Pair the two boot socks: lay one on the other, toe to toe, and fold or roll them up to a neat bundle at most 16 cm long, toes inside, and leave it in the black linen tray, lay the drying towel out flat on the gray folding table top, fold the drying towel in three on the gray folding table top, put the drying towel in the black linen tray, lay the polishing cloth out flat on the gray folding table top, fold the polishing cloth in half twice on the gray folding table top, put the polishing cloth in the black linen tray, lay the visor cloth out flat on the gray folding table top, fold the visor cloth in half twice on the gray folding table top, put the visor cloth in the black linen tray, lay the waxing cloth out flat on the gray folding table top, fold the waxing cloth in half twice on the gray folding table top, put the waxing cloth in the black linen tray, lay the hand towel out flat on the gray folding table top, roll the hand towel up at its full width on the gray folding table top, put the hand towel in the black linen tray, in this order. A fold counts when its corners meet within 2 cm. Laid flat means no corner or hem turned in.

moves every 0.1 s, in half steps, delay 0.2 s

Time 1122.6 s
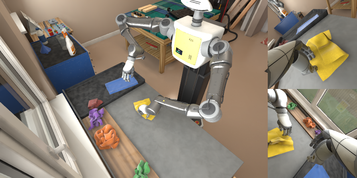C547 R478713482498600502444501417036t514525634i525577635m507577635r489577631e467640586 L504762427498600500562501422029t515472634i525427635m507426635r489426632e591681371

Lm500500501
Li500499500
L503506500
hold
Li501498500m500499500
L503504500t500497500i500503500m500503500r500504500
Lt501496500i500504500m500505500r500506500
Lt501496500r500506500
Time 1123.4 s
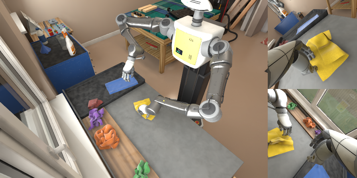C547 R478713482498600502444501417036t514525634i525577635m507577635r489577631e467640586 L504762427498600501562502422029t515473634i525427635m507427635r489426632e591681371

Lt501496500i500504500m500505500r500506500
L504502501t501496500i500504500m500505500r500506500
Li500504500r500506500
Lt501495500i500505500m500505500r500506500
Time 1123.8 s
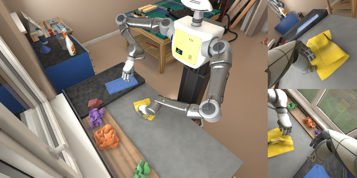C547 R478713482498600502444501417036t514525634i525577635m507577635r489577631e466640586 L504762427498600501562501422022t515470634i525431635m507432635r489432632e591681371

L503504502t501495500i500505500m500505500r500506500
Lt501494500i500505500m500505500r500506500
Lt501493500i500506500m500505500r500506499
L504504501t501493500i500506500m500505500r500506499
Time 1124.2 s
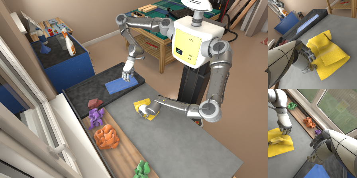C547 R478713482498600502444501417036t514525634i525577635m507577635r489577631e467640586 L504761427498600500562501422015t516468635i525436636m507437635r489440632e591681371

Lt501497499i500507499m500505500r500505500
Li500507499m500506500
Li500507499m500507499
Lm500501499
